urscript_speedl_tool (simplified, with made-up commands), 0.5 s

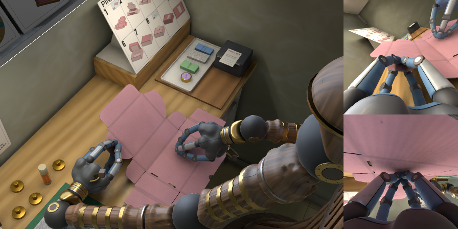R 75 1158 818, -75 64 17, -60 -55 -58, 0, tips 0 -7 179, 9 2 180, -1 10 181, -11 1 179. L -149 1099 780, 49 -1 87, 86 -14 -49, 2, tips 0 11 178, 11 0 178, -1 -11 178, -11 -1 178. Base. Camera 1983, 3 77 64, 100 -4 0

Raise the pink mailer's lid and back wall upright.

right: speedl(in_tool([0.003, -0.002, 0.000, 0.00, 0.00, 0.00]), a=5)
right: rq_move(255)
right: set_thumb([0.000, 0.000, 0.000])
right: set_index([0.000, 0.000, 0.000])
right: set_middle([0.000, 0.000, 0.000])
right: set_ring([0.000, 0.000, 0.000])
left: speedl(in_tool([0.026, 0.032, -0.002, 0.00, 0.01, 0.30]), a=5)
left: rq_move(251)
left: set_thumb([0.002, 0.046, 0.028])
left: set_index([0.059, 0.006, 0.040])
left: set_middle([-0.005, -0.067, 0.046])
left: set_ring([-0.066, -0.009, 0.046])
set_base([0.000, 0.000, 0.000])
